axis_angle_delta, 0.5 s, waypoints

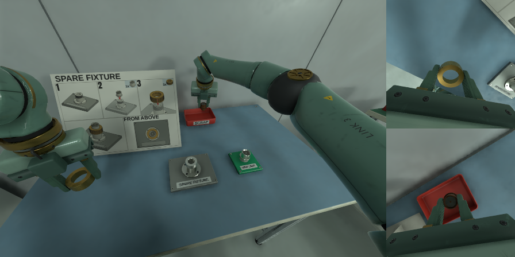R 750 -191 89, 33 -11 -94, -31 -95 0, 29. L 414 202 119, 0 0 -100, 31 -95 0, 49. Base. Camera 205 -18 401, 75 -17 -64, -22 -98 0

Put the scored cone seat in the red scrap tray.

right position: 0.1 0.1 -1.2; rotation: -0.09 -0.99 0.14 0.4; gripper: 1.9
left position: -0.1 0.0 0.1; gripper: 3.9
base: 0.0 0.0 0.0
